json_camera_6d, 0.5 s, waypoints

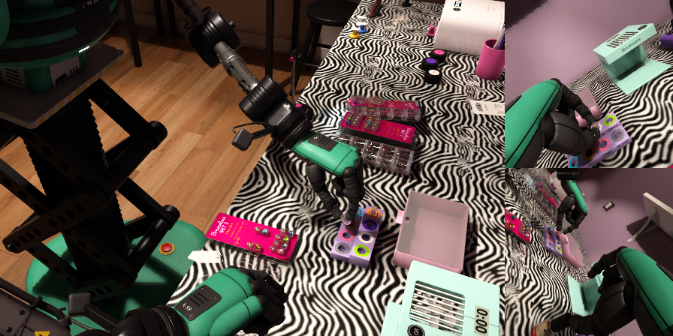R 12 184 548, 57 54 62, 54 -81 22, 40, tips 15 9 125, 15 84 126, 6 43 74, -10 40 66, -22 40 60. L 146 71 739, 27 89 36, -80 0 60, 0, tips 15 -37 124, 16 -58 125, 7 -43 68, -10 -42 60, -21 -40 55. Camera 614, 0 -75 -66
{"right": {"position": [0.012, 0.184, 0.548], "rotation": [-0.625, -0.210, 0.752, 0.537, -0.814, 0.219], "gripper": 0.040, "thumb": [0.015, 0.009, 0.125], "index": [0.015, 0.084, 0.126], "middle": [0.006, 0.043, 0.074], "ring": [-0.010, 0.040, 0.066], "little": [-0.022, 0.040, 0.060]}, "left": {"position": [0.146, 0.071, 0.739], "rotation": [-0.537, 0.452, -0.712, -0.798, 0.001, 0.603], "gripper": 0.000, "thumb": [0.015, -0.037, 0.124], "index": [0.016, -0.058, 0.125], "middle": [0.007, -0.043, 0.068], "ring": [-0.010, -0.042, 0.060], "little": [-0.021, -0.040, 0.055]}}

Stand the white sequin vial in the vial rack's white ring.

{"right": {"position": [0.012, 0.185, 0.548], "rotation": [-0.625, -0.210, 0.752, 0.537, -0.815, 0.219], "gripper": 0.039, "thumb": [0.015, 0.008, 0.124], "index": [0.015, 0.084, 0.126], "middle": [0.006, 0.043, 0.074], "ring": [-0.010, 0.040, 0.066], "little": [-0.021, 0.039, 0.059]}, "left": {"position": [0.178, 0.075, 0.740], "rotation": [-0.277, 0.305, -0.911, -0.946, 0.078, 0.314], "gripper": 0.000, "thumb": [0.015, -0.041, 0.123], "index": [0.016, -0.053, 0.124], "middle": [0.007, -0.044, 0.067], "ring": [-0.010, -0.042, 0.060], "little": [-0.021, -0.040, 0.054]}}
